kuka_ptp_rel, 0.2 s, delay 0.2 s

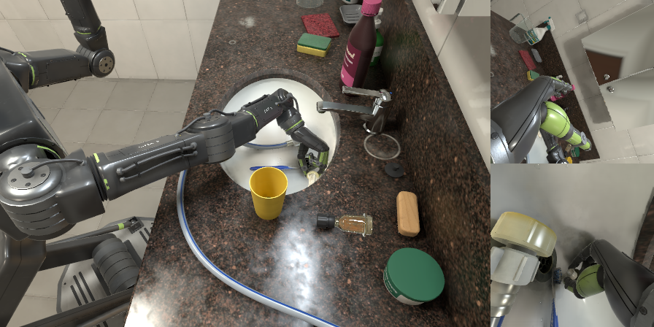R joints 79 8 -116 29 59 -89 67, 604 -332 704, -45 -45 -77, 65 -76 6, 3, tips 16 34 123, 16 61 124, 6 43 72, -10 40 64, -21 39 57. L joints 58 19 4 122 66 -84 109, 455 119 1217, 11 -98 17, -98 -8 19, 96, tips 15 12 123, 21 -106 124, 4 -106 125, -13 -107 122, -28 -104 102. Torso joints 280. Camera 138 -654 1463, 36 50 -79, 77 -63 -5

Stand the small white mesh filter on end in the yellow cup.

R: PTP_REL {A1 3.71, A2 4.74, A3 0.15, A4 10.98, A5 0.96, A6 -2.20, A7 4.39}
R: GRIP(2.6)
R: SET_thumb({thumb_x 0.1, thumb_y -2.1, thumb_z 0.8})
R: SET_index({index_x -0.2, index_y 2.2, index_z 0.4})
R: SET_middle({middle_x 0.0, middle_y 0.1, middle_z -1.7})
R: SET_ring({ring_x 0.0, ring_y 0.0, ring_z -1.4})
R: SET_little({little_x -0.6, little_y -0.5, little_z -1.2})
